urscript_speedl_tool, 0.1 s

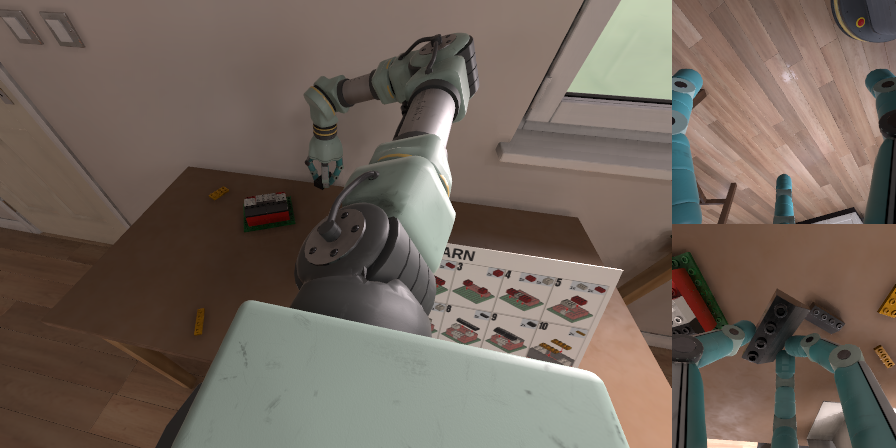R -26 505 635, 0 100 0, 84 0 -54, 20, tips 0 -36 146, 7 6 145, -7 6 145. L -157 317 -667, 0 100 0, 21 0 98, 142, tips 0 82 147, 71 -41 147, -71 -41 147. Base. Head -78 47. Camera 1403, 0 73 68, 100 0 0

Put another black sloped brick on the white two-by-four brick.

speedl(in_tool([-0.013, -0.159, -0.002, -0.01, -0.06, -1.52]), a=5) # right
rq_move(246) # right
set_thumb([0.000, 0.000, 0.000]) # right
set_index([0.000, 0.000, 0.000]) # right
set_middle([0.000, 0.000, 0.000]) # right
speedl(in_tool([0.000, 0.000, 0.000, 0.00, 0.00, 0.00]), a=5) # left
rq_move(0) # left
set_thumb([0.000, 0.000, 0.000]) # left
set_index([0.000, 0.000, 0.000]) # left
set_middle([0.000, 0.000, 0.000]) # left
set_base([0.000, 0.000, 0.00])
set_head([0.00, 0.00])
